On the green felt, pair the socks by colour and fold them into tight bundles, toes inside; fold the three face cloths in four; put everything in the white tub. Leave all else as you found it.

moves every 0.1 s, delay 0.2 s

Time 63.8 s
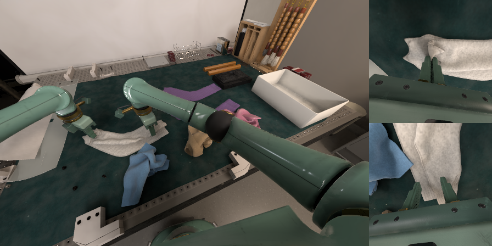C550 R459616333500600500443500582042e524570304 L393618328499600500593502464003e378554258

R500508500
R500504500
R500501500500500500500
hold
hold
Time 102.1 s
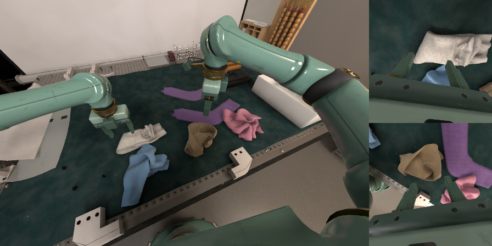C550 R519579334501600501522499597059e585543314 L435604322498600499596502528070e385541269

L489520496501500497500
L490518497501500498500
L493516497501500498500
L495515498
L498512499500500499500
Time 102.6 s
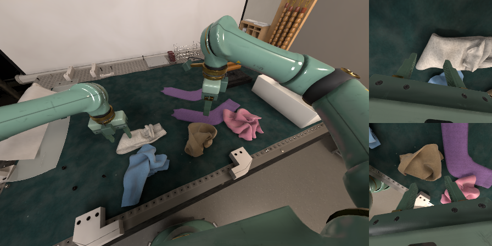C550 R519579334501600501522499597059e585543314 L431612320502600501596498528060e382548265

L500511499500500499503
L502510499
L501509499501500499495
L501508500
L500506500500500500500
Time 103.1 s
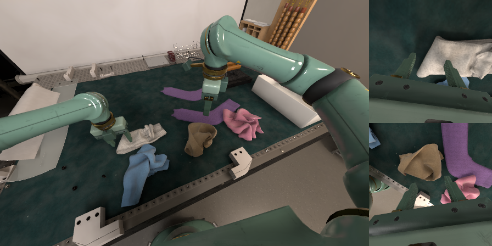C550 R519579334501600501522499597059e585543314 L430618320504600501596496528062e382551264

L500505499
hold
hold
hold
hold
L501503499499500501488
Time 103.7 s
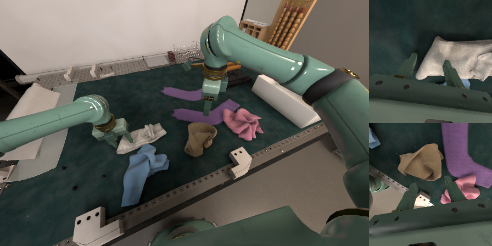C550 R519579334501600501522499597059e585543314 L430620320505600502596495528057e382552264

L502503500499500502477
L503503500
L501504499499500503490
L501504499
L501504499499500502490
L501504499
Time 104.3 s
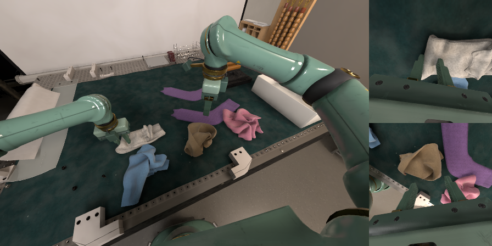C550 R519579334501600501522499597059e585543314 L432620321503600502596496528027e383552265

L500505500499500502490
L501505500
L501505500499500502494
L501505500
L501505500499500501495
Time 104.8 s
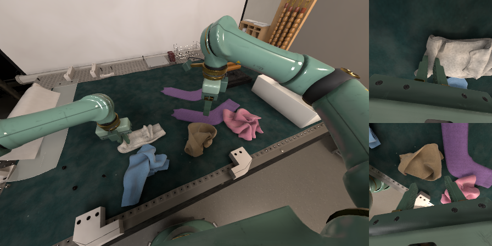C550 R519579334501600501522499597059e585543314 L433619321502600501596498528010e384551267

L501504500499500501495
hold
hold
hold
hold
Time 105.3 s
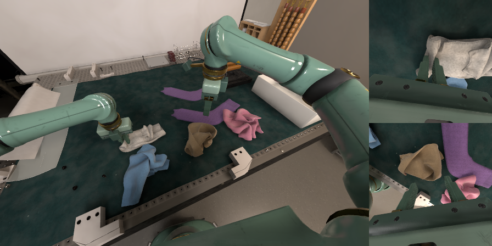C550 R519579334501600501522499597059e585543314 L433619321500600500596500527009e385551267

L501504500
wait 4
L501502500
L502493501499498503500
L504482502498497506500
L506476503498497508500
L508476503497497508500
L509480504497496508500
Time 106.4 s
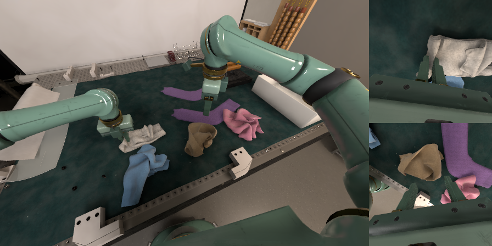C550 R519579334501600501522499597059e585543314 L434613321493600498595507530009e388546271

L511483505497496508500
L513485507496495509500
L514487508496495509500
L516489509497495509500
L518493509497495509500
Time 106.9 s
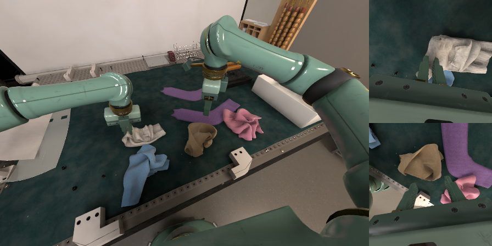C550 R519579334501600501522499597059e585543314 L440605325479597491590523537009e400537280

L520498511496495510500
L521502513495495511500
L522506512495495512500
L521509511495495511500
L519512510496496510500
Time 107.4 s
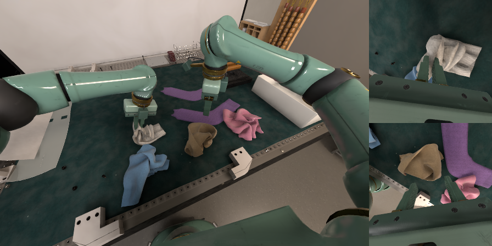C550 R519579334501600501522499597059e585543314 L450605331463591480580542542009e423535290

L516514510496498509500
L514517509496499508500
L511519506497500506500
L506513502499500504500
hold
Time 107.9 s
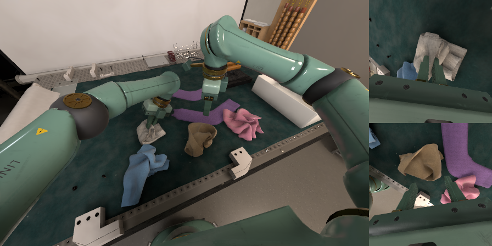C550 R519579334501600501522499597059e585543314 L459612336451582471571557541009e451548290

hold
hold
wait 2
L500501499
L500502500
L500501500
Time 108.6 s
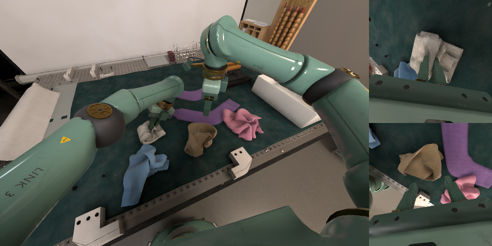C550 R519579334501600501522499597059e585543314 L459614336450582471570558541009e454550289

hold
hold
hold
L503501501501500497500
L507501503503500495500
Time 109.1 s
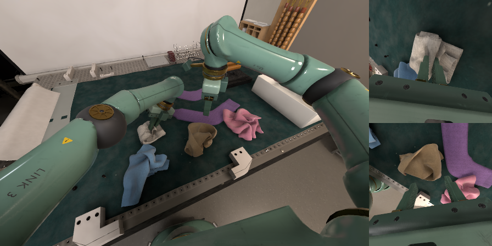C550 R519579334501600501522499597059e585543314 L459614336450582471570558541009e455550289

L509501504504500494500
L509501504503500494500
L508501503503500494500
L507502502503500495500
L506504502503500496500
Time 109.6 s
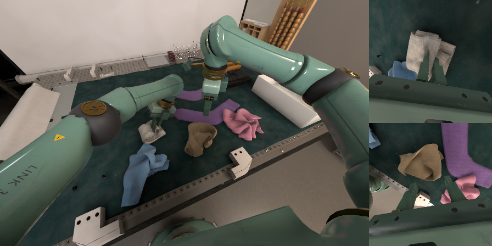C550 R519579334501600501522499597059e585543314 L463615338458587475575549544009e451548290

L505505502502500497500
L503504501501500498500
hold
hold
hold
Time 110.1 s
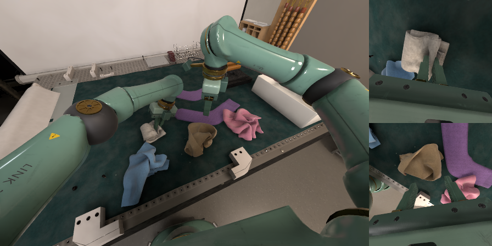C550 R519579334501600501522499597059e585543314 L465616339462590478577545545009e450548290

L502501500500500499514
L503502501500500499521
L504502502
L504501502501500499506
L504500502
L504499502501500499503
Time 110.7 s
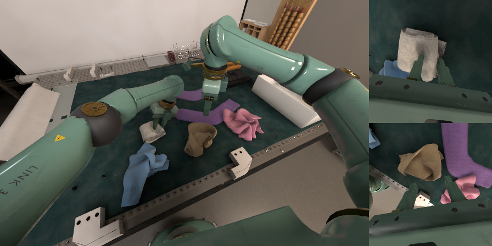C550 R519579334501600501522499597059e585543314 L466617340463590478578543545036e453549289

L506494502502500498500
L507487503503501496500
L506480504503501495500
L505476503503501494504
L503474499503502493500
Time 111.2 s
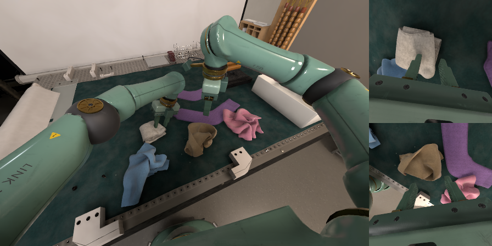C550 R519579334501600501522499597059e585543314 L469612341467593482580538546039e450545290

L501473495504503492500
L498472490504504491500
L496470485504505490505
L493469479503506489500
L492468475504507489500
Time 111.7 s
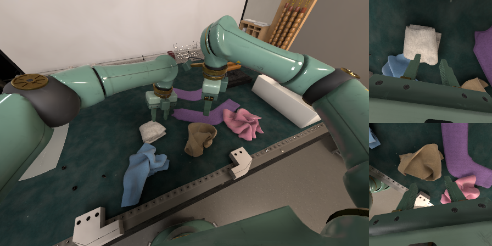C550 R519579334501600501522499597059e585543314 L470598338480598490588522543048e431533291

L489468472504508488500
L488469471504508488500
L491480481503505492500
L496492492501502497505
hold
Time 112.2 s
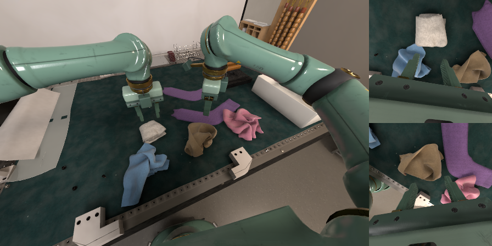C550 R519579334501600501522499597059e585543314 L465583326498600500595502533048e407525283

hold
L500500499499500500497
hold
hold
hold
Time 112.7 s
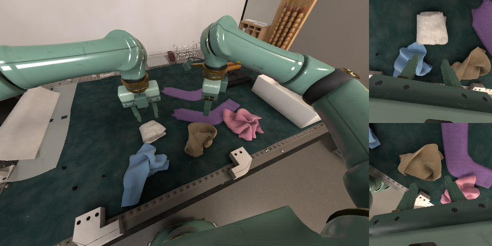C550 R519579334501600501522499597059e585543314 L465583325499600499595501532050e406525283

B501498500
B502492501
B504483501
B506473502
B508464503
B510456504
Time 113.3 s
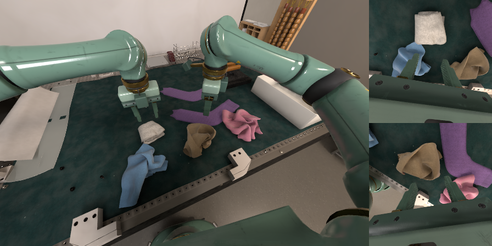C550 R519579334501600501522499597059e587543315 L465583326499600499595501532050e408525284

B512449504
B513443505
B514438506
B515433506
B516430506
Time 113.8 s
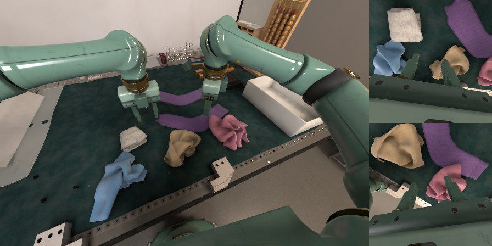C550 R519579334501600501522499597059e588543316 L465583325499600499595501532050e409525284

B517430506
B517430506
B516431506
B515434505
B514438505
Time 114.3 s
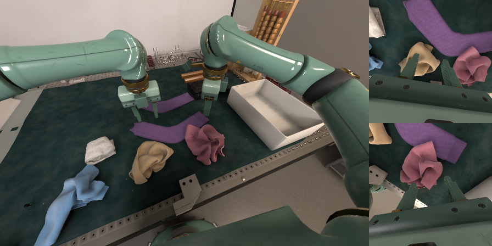C550 R519579334501600501522499597059e588543316 L465583325499600499595501532050e409525284

B513443505
B512450504
B510457503
B508465503
B506474503
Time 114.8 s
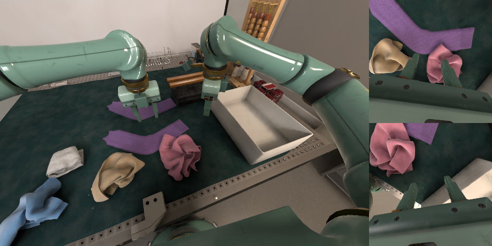C550 R519579334501600501522499597059e587543315 L465583325498600499595502532050e408525283

B503484501
B501493500
hold
hold
hold
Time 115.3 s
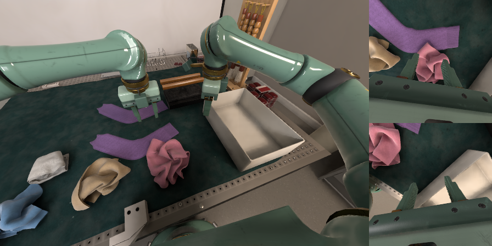C550 R519579334501600501522499597059e585543314 L465583325498600499595502532050e406525283

hold
hold
hold
R489501500501505502497 L482501497502503500503
R478504501502510504494 L465502495504506501497
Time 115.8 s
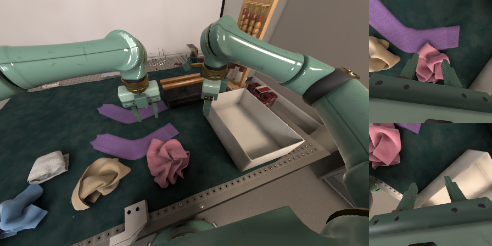C550 R519579334501600501522499597059e585543314 L465583325499600499595501532050e406525283

R472506501502512505500 L456505493505508501500
R473507501502512505500 L459508493505508501500
R476509502503512505500 L461509494505508501500
R477511502503511505495 L463508496505507501497
R477512502502510505500e485516501 L464510497505507501507
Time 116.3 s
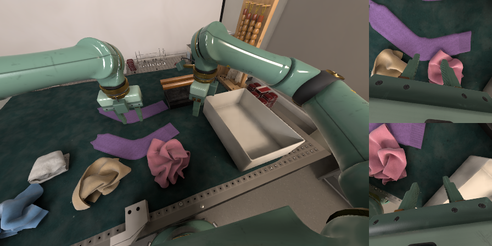C550 R508582334494600504539499592053e578547316 L447586323498600507598501521047e389529272

R477513502502510504500 L467511498505507501500
R479515501502510504500 L469513498504507501500
R480516501503510504496 L470514498504506501500
R480516501503509504500 L471514498504506501500
R481517502503509504500 L473514499504506501503
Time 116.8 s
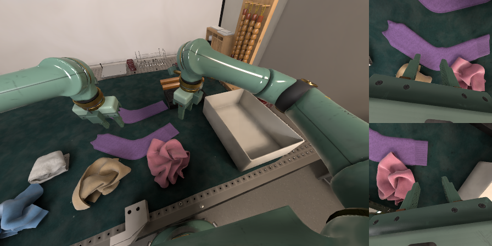C550 R496589336488599509556499583044e570554317 L429592322498599516600501508044e377537260

R481519502503509503500 L475517501504506501500
R481522503503508503497 L475522502504506500494
R481527502503508503500 L474526503505506500500
R481532502503509503500 L475529503505506500500
R483533501504508503500 L478530503504506500500
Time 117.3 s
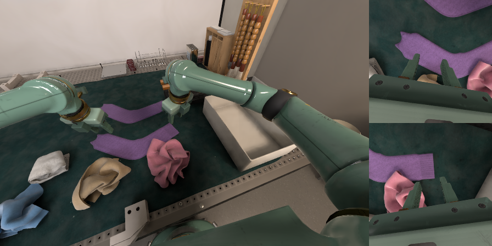C550 R485600337485598516569499573041e563562315 L415602322500597523600501497041e371545250

R486532502504507503500e490526490 L481529503504506500500
R490527501503505503500 L485525502503504500500
R494521501501503502503 L490520502502502500500
R498514500501502501500 L495513501
R500510499501501501497 L499509500501500500500
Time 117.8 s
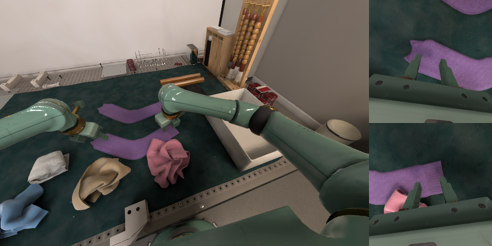C550 R478615338483596523577499563041e558573311 L405616324502596529599501488041e370552245

R501507500 L501507499
R501506500 L500505499
R500505500 L500503500500500500497
R500503499 L500503499
hold
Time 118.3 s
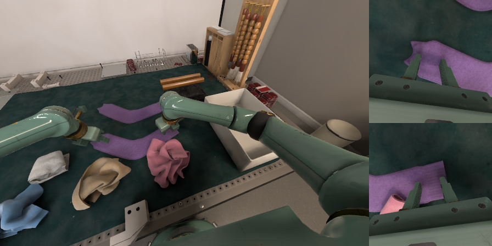C550 R477620338482595524578499562041e558575310 L404621324502595530599501488040e370553245

hold
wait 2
L500504500500500500505
hold
hold
L500504499499500500497
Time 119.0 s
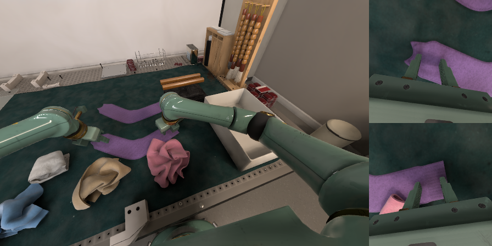C550 R477620338482595524578499562041e558575310 L404621324503595531599501488042e370553245

R500503499499500499490 L501503499499500500490
R499503498499500499490 L502503499499500500490
R497503497499500500490 L504503498500500500490
R496503496500500500490 L505503498500500500490
R495503496500499500490 L506503498500500500490
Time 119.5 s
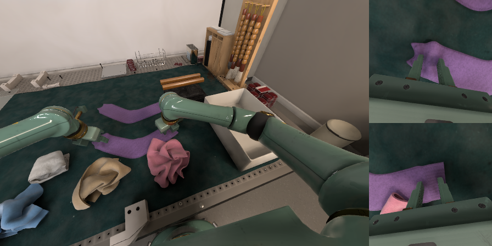C550 R477620338482595524578499562027e557575310 L405621324503595530599501488023e370553245

R496503496499499500490 L506503498499500500490
R497503496499500500492 L504503498499500500494
R497502497499500500494 L504503498
R497502497 L504503498
R497502497 L504502498
